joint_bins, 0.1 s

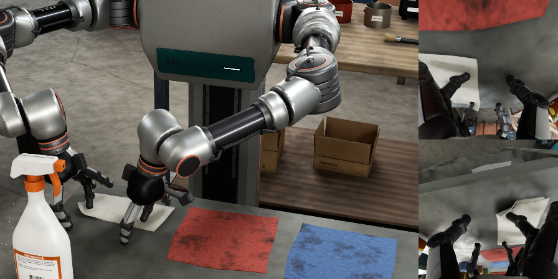R joints 92 33 -106 75 -73 65 44, 626 -135 801, 2 27 -96, -99 10 0, 66, tips 0 -43 145, 23 103 129, 0 41 146, -23 103 129. L joints 89 13 -103 59 -70 69 35, 641 0 801, -4 -27 -96, 99 -11 -1, 67, tips 0 43 145, 23 -103 129, 0 -41 146, -23 -102 129. Torso joints 573. Camera 1758 456 1604, -86 -23 -45, -27 96 1

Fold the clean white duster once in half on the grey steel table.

127 127 128 126 128 128 127 135 128 128 128 128 128 128 128 128 128 128 128 128 127 127 128 125 128 128 126 135 128 128 128 128 128 128 128 128 128 128 128 128 128
